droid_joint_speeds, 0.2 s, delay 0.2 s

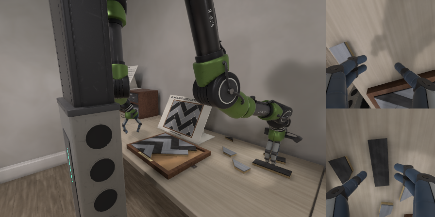R joints 13 10 69 16 -42 155, 567 -313 861, -2 0 -100, -100 -7 2, 59, tips 0 -39 146, 12 38 147, -12 37 147. L joints 66 -18 97 39 -84 82, 240 422 859, -3 1 -100, 90 -44 -3, 60, tips 0 39 146, 12 -38 146, -12 -38 146. Torso joints 811. Base. Camera -217 -501 1235, 61 76 -21, 78 -62 -1

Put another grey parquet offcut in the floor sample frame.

[0.00, 0.00, 0.00, 0.00, 0.00, 0.00, 0.53, 0.000, 0.000, 0.000, 0.000, 0.000, 0.000, 0.000, 0.000, 0.000, 0.65, 0.01, -0.04, 0.01, 0.03, -0.02, 0.52, 0.000, 0.000, 0.000, 0.000, 0.000, 0.000, 0.000, 0.000, 0.000, 0.000, 0.000, 0.000, 0.00]
